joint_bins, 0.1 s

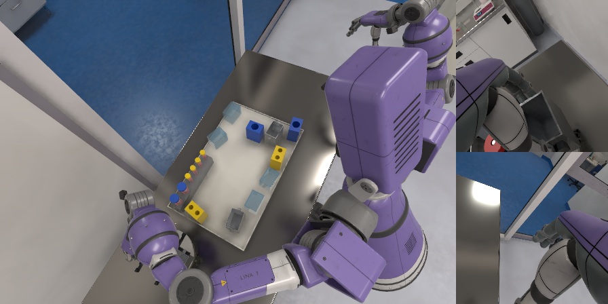R joints 6 65 66 115 71 -106 12, 323 -517 283, 0 0 -100, 96 -27 0, 96, tips 15 -12 123, 21 106 124, 4 106 125, -12 107 122. L joints 127 62 -117 81 67 -96 121, 496 509 140, 1 1 -100, 21 -98 -1, 65, tips 15 -5 125, 24 -86 126, 6 -86 125, -10 -43 55. Torso joints 465. Base. Camera 150 319 1030, 34 -25 -91, -76 -64 -11

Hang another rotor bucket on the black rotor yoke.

128 128 128 128 128 128 128 255 128 128 128 128 128 128 128 128 128 128 128 128 129 128 128 128 128 127 127 177 128 129 128 128 127 128 128 127 128 128 128 128 128 128 128 128
